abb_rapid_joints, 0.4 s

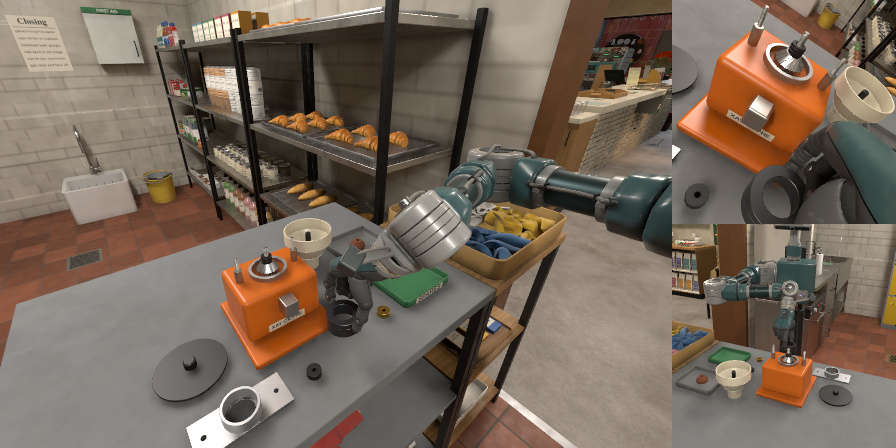R joints 84 27 -86 122 48 -98 108, 481 31 99, 4 14 -99, 97 -26 0, 31, tips 15 16 124, 14 81 125, 6 44 63, -10 41 57, -22 41 51. Torso joints 650. Base. Camera 262 326 467, 55 -69 -48, -79 -62 -1
MoveAbsJ [83.9,27.1,-85.7,121.8,48.4,-98.4,107.7], vmax, fine, tool0;
g_MoveTo 31.1;
Set_thumb [14.9,16.2,124.1];
Set_index [14.0,80.6,124.6];
Set_middle [6.2,44.0,63.1];
Set_ring [-9.8,41.4,56.8];
Set_little [-21.7,41.3,51.4];
Set_torso [650.1];
Set_base [0.0,0.0,0.0];

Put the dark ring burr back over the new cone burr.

MoveAbsJ [92.0,24.5,-79.4,107.4,57.2,-96.7,95.4], vmax, fine, tool0;
g_MoveTo 16.6;
Set_thumb [20.1,62.1,106.8];
Set_index [22.5,29.4,103.8];
Set_middle [6.2,45.0,62.6];
Set_ring [-9.8,42.4,56.0];
Set_little [-21.3,41.3,51.3];
Set_torso [641.7];
Set_base [0.1,-0.2,0.0];
